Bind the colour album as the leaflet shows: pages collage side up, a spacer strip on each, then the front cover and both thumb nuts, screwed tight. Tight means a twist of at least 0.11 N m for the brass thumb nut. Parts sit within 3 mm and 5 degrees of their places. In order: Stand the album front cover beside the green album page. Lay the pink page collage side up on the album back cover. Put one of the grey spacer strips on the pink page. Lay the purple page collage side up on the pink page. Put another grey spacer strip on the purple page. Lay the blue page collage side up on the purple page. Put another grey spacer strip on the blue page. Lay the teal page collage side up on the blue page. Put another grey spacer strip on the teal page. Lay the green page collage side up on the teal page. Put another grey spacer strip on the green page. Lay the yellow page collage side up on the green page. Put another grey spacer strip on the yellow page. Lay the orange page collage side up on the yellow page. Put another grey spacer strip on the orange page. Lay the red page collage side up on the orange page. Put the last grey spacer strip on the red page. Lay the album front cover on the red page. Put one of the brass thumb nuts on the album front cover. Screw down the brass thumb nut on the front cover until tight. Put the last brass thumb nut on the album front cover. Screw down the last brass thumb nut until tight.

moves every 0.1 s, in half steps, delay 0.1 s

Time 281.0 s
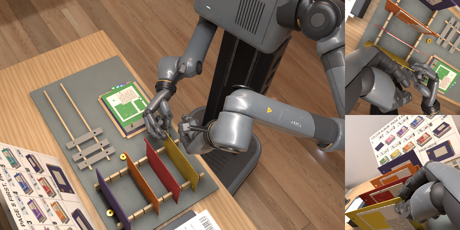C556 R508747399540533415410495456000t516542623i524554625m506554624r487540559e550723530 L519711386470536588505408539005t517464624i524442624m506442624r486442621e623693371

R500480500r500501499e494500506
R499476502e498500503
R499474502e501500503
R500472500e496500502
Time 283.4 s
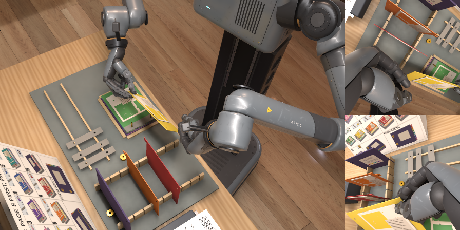C556 R479733428571539441431556455000t516542623i524554625m506554624r486543556e463673554 L519711386470536588505408539005t517464624i524442624m506442624r486442621e623693371

R460520535523506476500
R463522532524510477500
R463522532524510477500
R465524533525510475500
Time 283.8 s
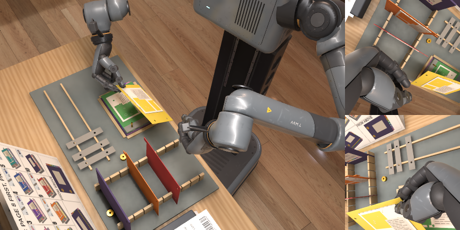C556 R471738435574536443440574469000t516542623i524554625m506554624r486543556e458656548 L519711386470536588505408539005t517464624i524442624m506442624r486442621e623693371

R465524533524508474500
R467524534524508474500t507531484i498480491
R468522532523508476500
R469524531523508476500
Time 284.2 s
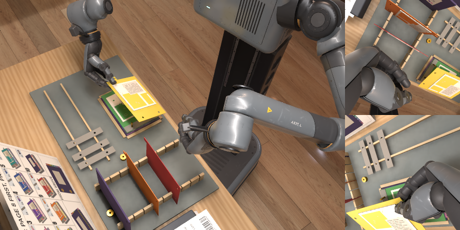C556 R463743442576531444454588487000t517542623i524554625m506554624r486543556e458659548 L519711386470536588505408539005t517464624i524442624m506442624r486442621e623693371

R474524526523508476500
R483526518522508478500
R490528510519506479500
R495528504517506478500
